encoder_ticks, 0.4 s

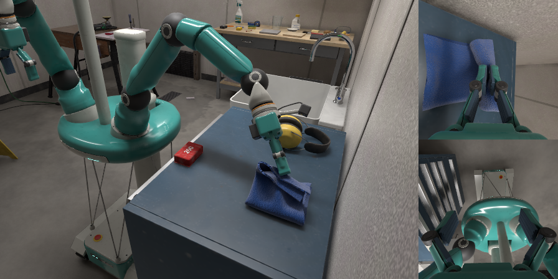R joints -51 30 69 -13 97 51, 365 66 228, 0 0 -100, 0 -100 0, 96. L joints 80 13 83 48 29 -15, 243 808 97, 49 57 -66, 80 1 60, 5. Torso joints 537. Camera 776 876 491, -76 -38 -53, -46 89 2
1468,2387,2836,1905,3147,2631,96,2960,2200,2997,2589,2376,1879,5,537

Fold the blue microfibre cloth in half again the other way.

1469,2388,2835,1906,3147,2630,96,3044,2222,3057,2856,2435,1614,0,537
